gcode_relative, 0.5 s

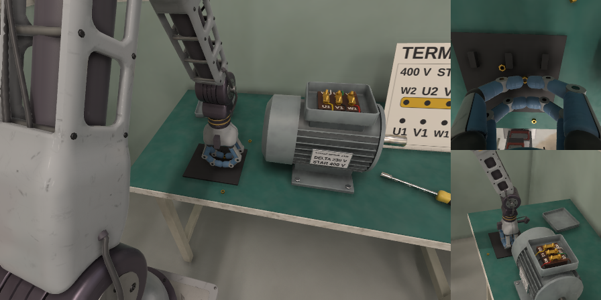R 750 -45 18, 0 0 -100, 6 -100 0, 4, tips 19 -11 130, 18 10 130, -18 6 129, -18 -6 129. Base. Camera 275 -214 535, 70 23 -68, 25 -96 -7

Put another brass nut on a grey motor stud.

G91 G1 X-0.6 Y-0.3 Z9.8 A0.0 B0.0 C0.0 S0.0
